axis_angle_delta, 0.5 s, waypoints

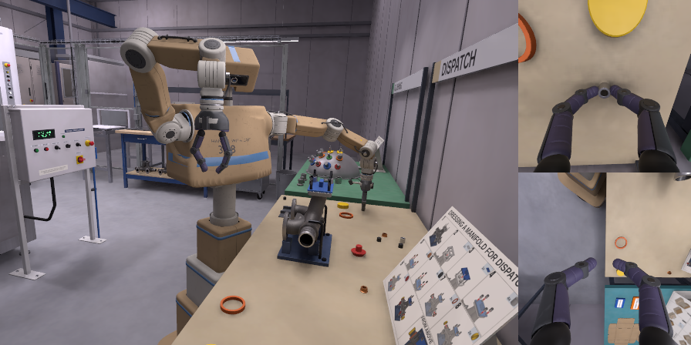R 376 -318 353, 0 0 -100, 86 51 0, 24, tips 0 -20 145, 0 20 146. L 300 666 20, 0 0 -100, -50 87 0, 14, tips 0 15 146, 0 -16 147. Base. Camera 1052 -774 523, -71 66 -22, 67 74 4

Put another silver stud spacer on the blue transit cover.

right position: 0.0 0.0 0.0; rotation: 0.99 -0.10 0.07 0.1; gripper: 2.4; thumb: 0.0 0.0 0.0; index: 0.0 0.0 0.0
left position: -0.1 0.3 0.9; gripper: 0.0; thumb: 0.0 -0.6 -0.2; index: 0.0 0.9 -0.3
